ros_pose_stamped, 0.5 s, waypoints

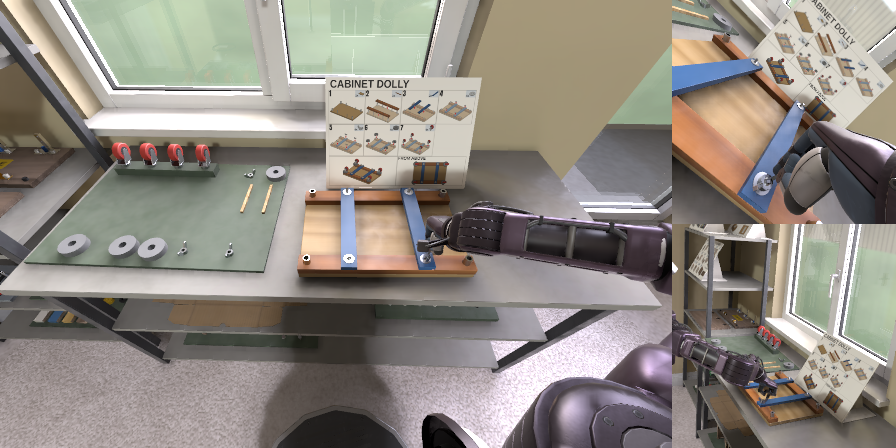R 412 -311 70, 0 0 -100, 97 -26 0, 0, tips 18 37 67, 15 40 104, 5 37 63, -9 34 56, -19 33 50. Base. Head -15 49. Camera 126 -22 554, 63 -17 -75, -26 -97 0
pose: {position: {x: 0.4122, y: -0.3108, z: 0.0697}, orientation: {x: 0.794, y: 0.609, z: 0.000, w: 0.001}}
gripper: {position: 0.0000}
thumb: {thumb_x: 0.0178, thumb_y: 0.0368, thumb_z: 0.0674}
index: {index_x: 0.0145, index_y: 0.0396, index_z: 0.1043}
middle: {middle_x: 0.0052, middle_y: 0.0368, middle_z: 0.0627}
ring: {ring_x: -0.0085, ring_y: 0.0335, ring_z: 0.0555}
little: {little_x: -0.0189, little_y: 0.0326, little_z: 0.0500}
base: {forward: 0.0000, left: 0.0000, turn_left: 0.000}
head: {pan: -0.261, tilt: 0.854}

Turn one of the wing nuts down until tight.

pose: {position: {x: 0.3861, y: -0.3138, z: 0.0697}, orientation: {x: 0.794, y: 0.608, z: 0.000, w: 0.001}}
thumb: {thumb_x: 0.0180, thumb_y: 0.0370, thumb_z: 0.0674}
index: {index_x: 0.0131, index_y: 0.0446, index_z: 0.1059}
middle: {middle_x: 0.0053, middle_y: 0.0368, middle_z: 0.0626}
ring: {ring_x: -0.0083, ring_y: 0.0334, ring_z: 0.0556}
little: {little_x: -0.0190, little_y: 0.0323, little_z: 0.0506}
head: {pan: -0.259, tilt: 0.854}
